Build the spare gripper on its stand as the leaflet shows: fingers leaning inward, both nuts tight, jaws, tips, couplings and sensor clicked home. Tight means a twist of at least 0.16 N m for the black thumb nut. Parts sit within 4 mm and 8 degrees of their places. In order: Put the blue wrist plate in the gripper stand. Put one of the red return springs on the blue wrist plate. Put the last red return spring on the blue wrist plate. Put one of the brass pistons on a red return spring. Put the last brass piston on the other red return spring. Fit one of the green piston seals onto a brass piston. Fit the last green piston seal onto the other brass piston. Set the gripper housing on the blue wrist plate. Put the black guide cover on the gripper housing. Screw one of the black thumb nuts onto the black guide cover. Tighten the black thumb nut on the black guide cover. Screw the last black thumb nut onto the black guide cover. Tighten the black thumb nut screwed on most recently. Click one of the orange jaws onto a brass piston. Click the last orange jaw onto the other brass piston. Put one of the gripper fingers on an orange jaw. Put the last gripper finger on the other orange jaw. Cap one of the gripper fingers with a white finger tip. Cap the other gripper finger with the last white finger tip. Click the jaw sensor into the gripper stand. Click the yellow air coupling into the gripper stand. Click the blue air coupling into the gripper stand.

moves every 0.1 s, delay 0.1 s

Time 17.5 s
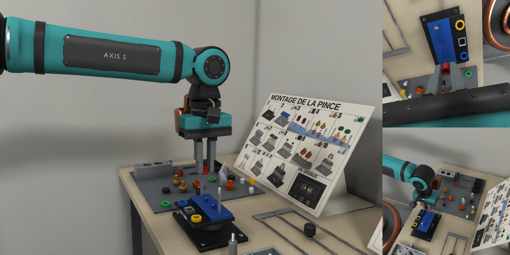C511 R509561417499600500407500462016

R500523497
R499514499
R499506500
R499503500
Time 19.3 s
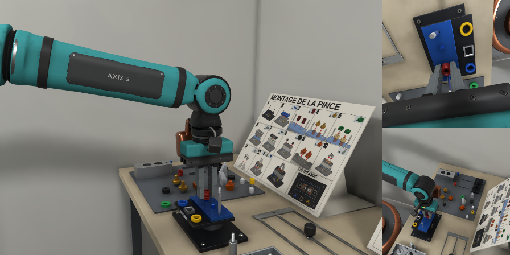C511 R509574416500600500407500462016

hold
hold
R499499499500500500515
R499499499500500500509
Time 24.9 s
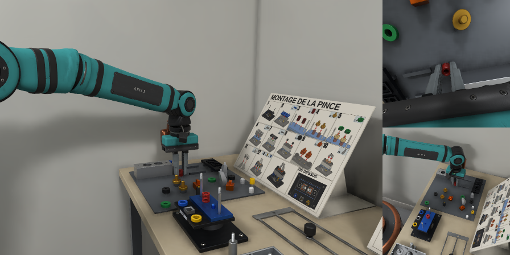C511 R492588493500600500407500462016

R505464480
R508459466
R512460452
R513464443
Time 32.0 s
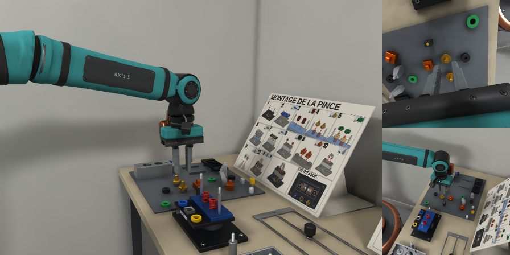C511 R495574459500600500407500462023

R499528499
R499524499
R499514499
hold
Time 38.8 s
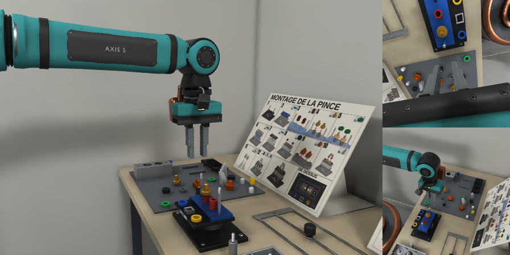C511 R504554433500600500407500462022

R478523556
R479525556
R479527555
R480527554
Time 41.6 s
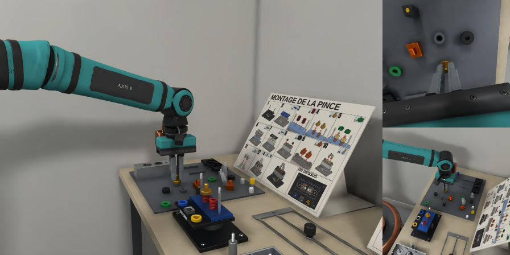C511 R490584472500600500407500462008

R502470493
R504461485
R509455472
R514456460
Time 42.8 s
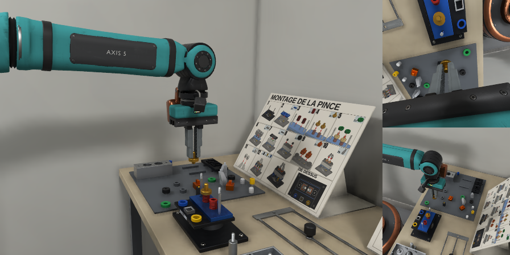C511 R503555434500600501407500462008

R521504438
R519516444
R514524460
R508526476
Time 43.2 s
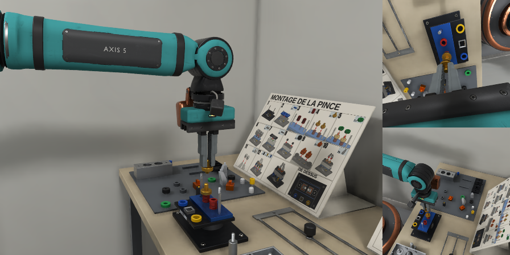C511 R510555416500600501407500462008

R503521490
R500514496
R499507499
R499503500
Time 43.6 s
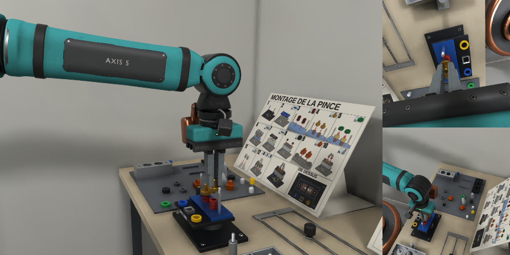C511 R513564407500600500407500462008

hold
hold
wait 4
R498499501
hold
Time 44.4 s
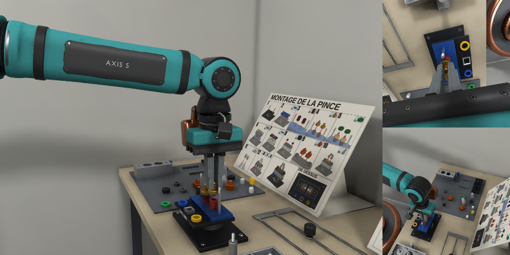C511 R513565407500600500407500462008

hold
hold
hold
R499503500
R499508500
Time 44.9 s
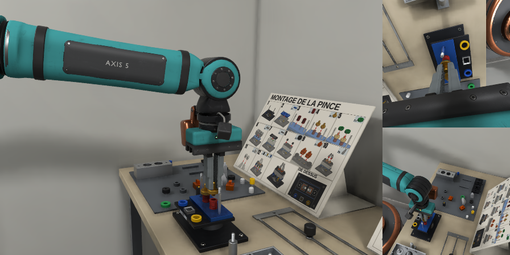C511 R513565408500600500407500462008

R499511500
R499510499
R499506499
hold
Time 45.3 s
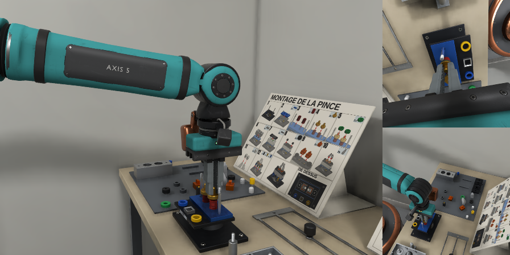C511 R513568408500600500407500462008

R499500500
hold
hold
R499499500500501500514
R499499500500501500509
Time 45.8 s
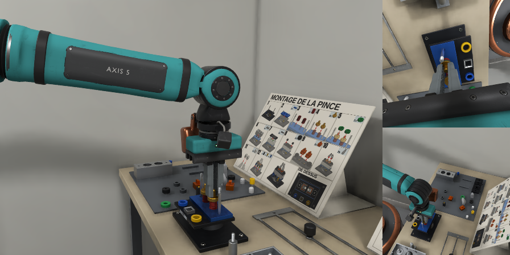C511 R513569407500600500407500462008

hold
R499499500
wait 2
R499486500
R499474504
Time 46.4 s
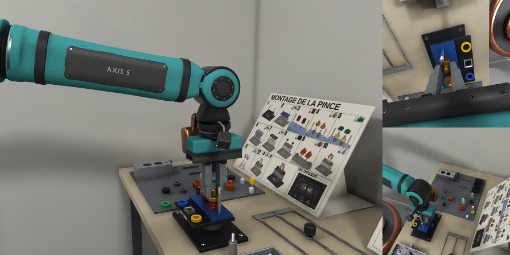C511 R513569408500600500407500463017

R500466520
R501470539500500500521
R503482556
R503495565
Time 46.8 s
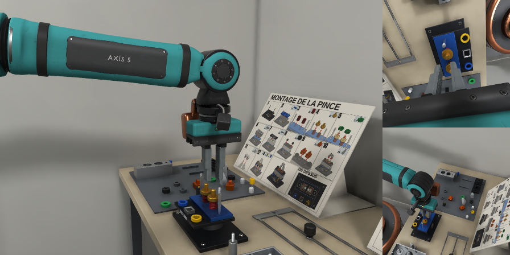C511 R513560413500600500407500463023

R502506568
R502512569
R502515568
R503516568
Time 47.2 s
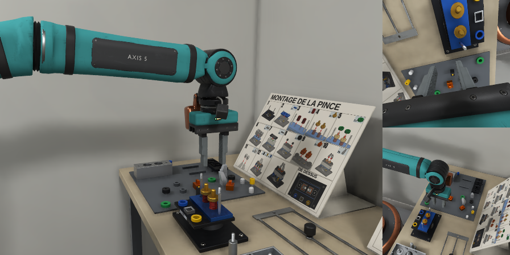C511 R515560436500600500407500463038

R503516568
R503517568
R502517568
R502518564
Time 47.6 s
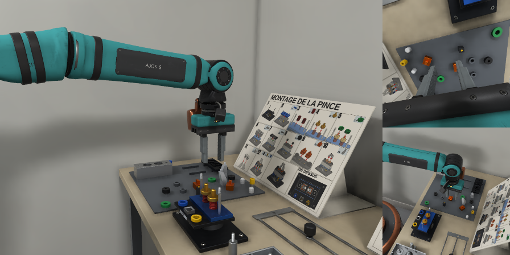C511 R516566459500600499407500463038

R502518552
R501517537
R500512520
R500505508
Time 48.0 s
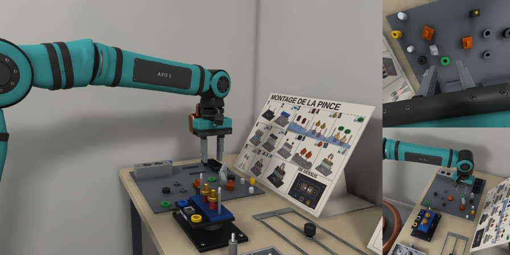C511 R517572479500600499407500463038

R500501502
hold
hold
hold
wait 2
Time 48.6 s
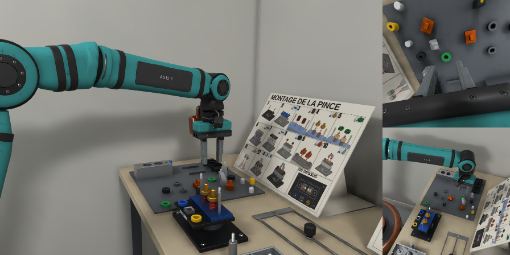C511 R517574481500600500407500463038

R500499498
hold
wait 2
R500508499500499500500
R500518499
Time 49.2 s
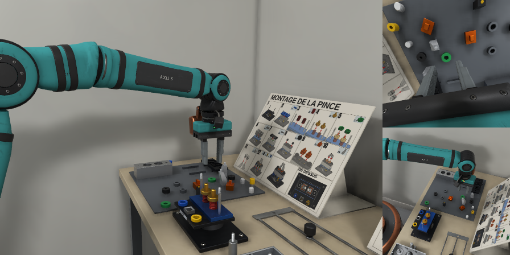C511 R517574481500600500407500463038

R499529499
R499532499
R499529499
R499521499
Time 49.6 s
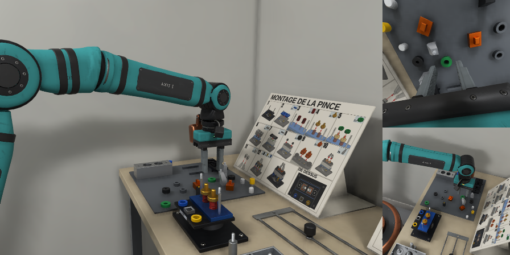C511 R517583481500600500407500462038

R499512499
hold
hold
hold
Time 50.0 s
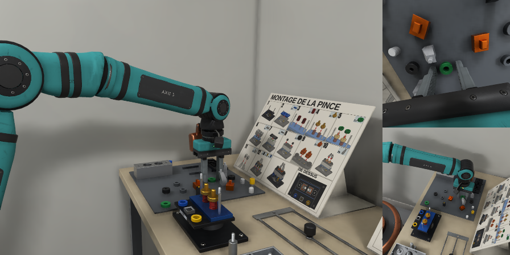C511 R517589481500600500407500462038

R500499499500500500461
hold
hold
hold
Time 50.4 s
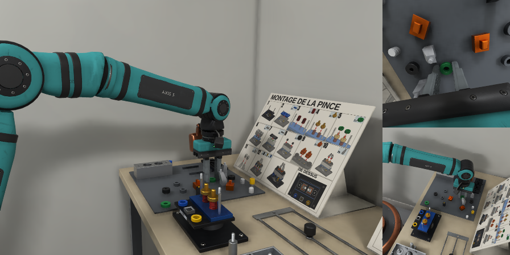C511 R517589481500600500407500462024

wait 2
R499486498
R499472496
R498455488
R497446479
R496445465
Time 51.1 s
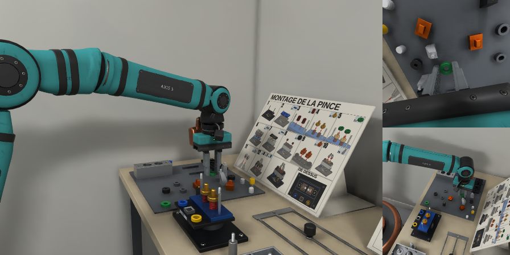C511 R517581479500600500407500462024

R494449454
R493459444
R492468438
R492477434
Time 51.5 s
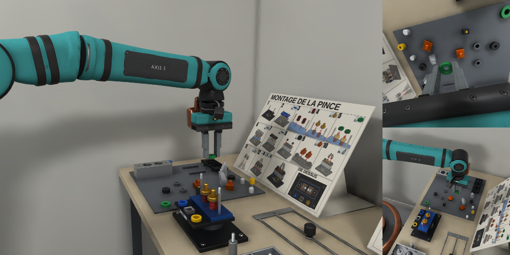C511 R515564465500600501407500462024

R491483431
R491487430
R491490429
R491495430
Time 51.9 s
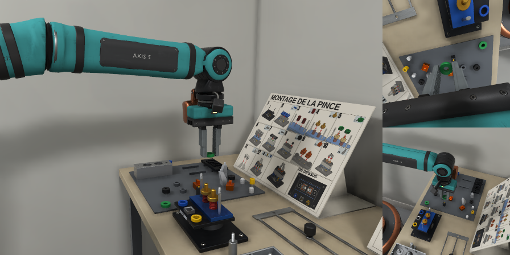C511 R513558445500600501407500462024

R492501434
R493511448
R495517466
R497517483
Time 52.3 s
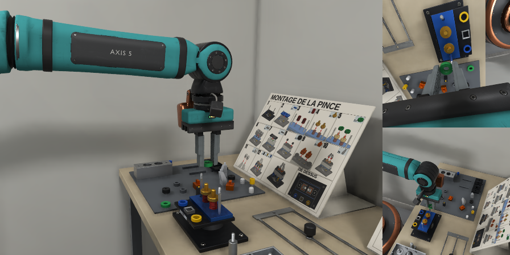C511 R510557420500600501407500462024

R499512493
R499506497
R499503499
hold
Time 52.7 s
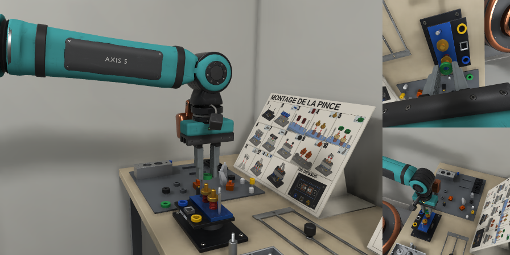C511 R510562416500600500407500462024

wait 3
R499499500
hold
R498499501
hold
hold
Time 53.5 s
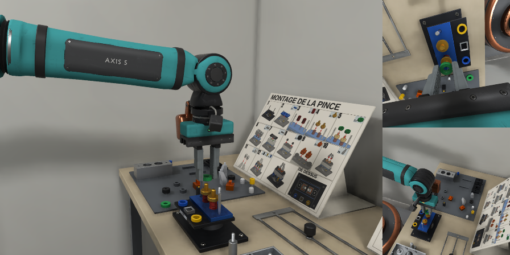C511 R509563416500600500407500462024

hold
R499503499
R500507499
R500510499
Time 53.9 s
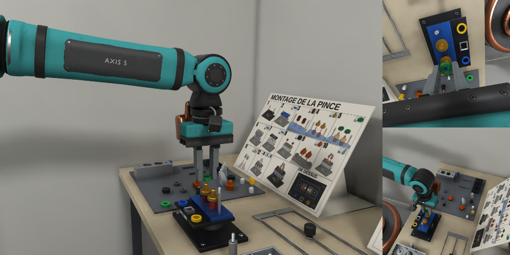C511 R509563416500600500407500462024

R499511500
R499511500
R499511500
R499508500
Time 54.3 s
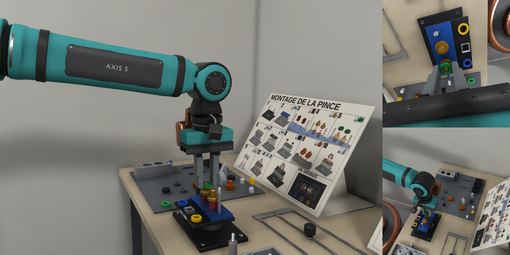C511 R509568416500600500407500462024

hold
hold
hold
R499499500500500500514
R499499500500500500510
